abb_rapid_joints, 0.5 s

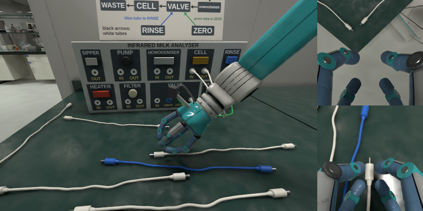R joints 98 37 -130 98 -143 -16 1, 427 -45 47, -2 71 -71, 72 -48 -50, 22, tips 0 -17 123, 18 0 123, 0 18 124, -18 0 123. L joints 93 87 -61 126 -62 99 -26, 330 299 335, 0 0 -100, 0 -100 0, 40, tips 0 27 123, 27 0 123, 0 -27 123, -27 0 123. Torso joints 435. Base. Head -5 26. Camera 168 -7 279, 90 -7 -44, -8 -100 0
T_ROB_R: MoveAbsJ [97.7,36.6,-129.8,97.9,-142.9,-16.1,0.9], vmax, fine, tool0;
T_ROB_R: g_MoveTo 22.0;
T_ROB_R: Set_thumb [0.0,-17.5,123.3];
T_ROB_R: Set_index [17.8,0.0,123.3];
T_ROB_R: Set_middle [0.0,18.0,123.6];
T_ROB_R: Set_ring [-18.0,0.0,123.4];
T_ROB_L: MoveAbsJ [93.5,86.8,-61.4,126.1,-62.0,98.5,-26.4], vmax, fine, tool0;
T_ROB_L: g_MoveTo 40.1;
T_ROB_L: Set_thumb [0.0,27.0,123.0];
T_ROB_L: Set_index [26.5,0.0,122.8];
T_ROB_L: Set_middle [0.0,-26.5,122.8];
T_ROB_L: Set_ring [-26.5,0.0,122.8];
Set_torso [434.8];
Set_base [0.0,0.0,0.0];
Set_head [-4.5,25.9];

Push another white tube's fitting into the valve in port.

T_ROB_R: MoveAbsJ [95.2,36.5,-128.5,97.5,-142.7,-14.3,-0.6], vmax, fine, tool0;
T_ROB_R: Set_thumb [0.0,-17.3,122.6];
T_ROB_R: Set_index [17.6,0.0,122.6];
T_ROB_R: Set_middle [0.0,17.9,123.6];
T_ROB_R: Set_ring [-17.9,0.0,123.5];
T_ROB_L: g_MoveTo 40.6;
T_ROB_L: Set_thumb [0.0,27.2,123.0];
T_ROB_L: Set_index [26.8,0.0,122.9];
T_ROB_L: Set_middle [0.0,-26.8,122.9];
T_ROB_L: Set_ring [-26.8,0.0,122.9];
Set_head [-4.6,25.8];
